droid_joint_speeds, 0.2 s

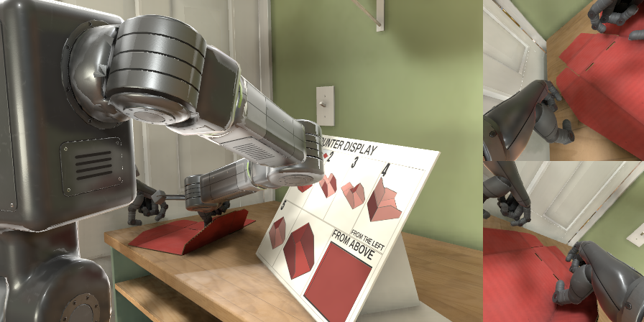R joints 69 11 -100 76 -6 -45 94, 603 77 897, 48 18 -86, 79 32 52, 28, tips 17 17 106, 16 76 107, 6 43 74, -10 40 66, -22 39 60. L joints 34 21 -11 77 33 -71 -13, 593 269 874, 1 -1 -100, -95 32 -2, 28, tips 16 -17 107, 16 -76 107, 6 -44 75, -10 -40 66, -22 -39 60. Torso joints 357. Base. Camera -415 -542 1202, 88 45 -13, 45 -89 -3

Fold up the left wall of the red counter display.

[-0.01, -0.01, -0.01, -0.01, -0.03, 0.02, -0.01, 0.71, 0.000, 0.000, 0.000, 0.000, 0.000, 0.000, 0.000, 0.000, 0.000, 0.000, 0.000, 0.000, 0.000, 0.000, 0.000, 0.00, 0.00, -0.01, 0.00, 0.00, -0.01, -0.02, 0.71, 0.000, 0.000, 0.000, 0.000, 0.000, 0.000, 0.000, 0.000, 0.000, 0.000, 0.000, 0.000, 0.000, 0.000, 0.000, 0.000, 0.000, 0.000, 0.00]
